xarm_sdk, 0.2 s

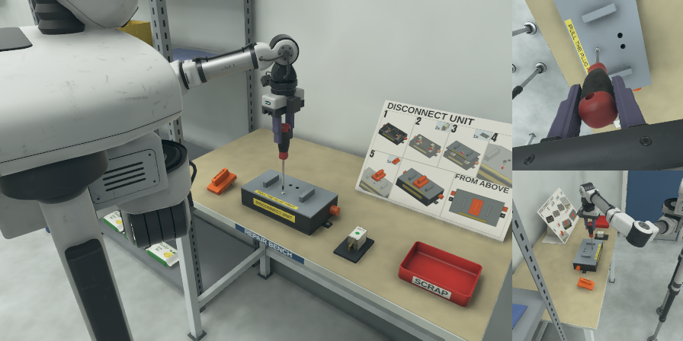R 661 192 247, 0 -1 -100, 99 17 0, 33. Base. Camera 100 -541 649, 47 74 -48, 83 -55 -3
arm.set_servo_cartesian([660.5, 191.6, 246.9, 179.8, 0.4, 99.7])
arm.set_gripper_position(254)
base.move(0.0, 0.0, 0.0)

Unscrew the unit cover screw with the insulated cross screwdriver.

arm.set_servo_cartesian([660.3, 190.7, 246.9, 179.6, 0.3, 69.2])
arm.set_gripper_position(183)
base.move(-0.1, 0.0, 0.0)
